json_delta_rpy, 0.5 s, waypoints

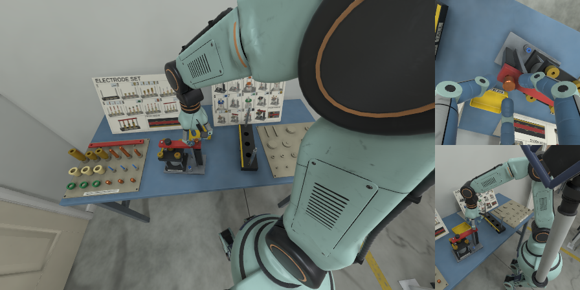R 391 112 1080, 1 1 -100, 45 89 1, 34, tips 0 -24 146, 22 12 146, -22 13 146. Base. Head -24 54. Camera 39 180 1520, 53 -24 -81, -41 -91 0

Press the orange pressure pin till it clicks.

{"arm": {"position": {"x": 0.4, "y": 1.1, "z": 7.8}, "rotation": {"roll": 0.0, "pitch": 0.1, "yaw": 0.0}, "thumb": {"thumb_x": 0.0, "thumb_y": 0.4, "thumb_z": 0.0}, "index": {"index_x": 0.9, "index_y": 0.7, "index_z": 0.1}, "middle": {"middle_x": -0.6, "middle_y": 0.2, "middle_z": 0.1}}, "base": {"forward": -0.1, "left": 0.1, "turn_left": 0.0}}
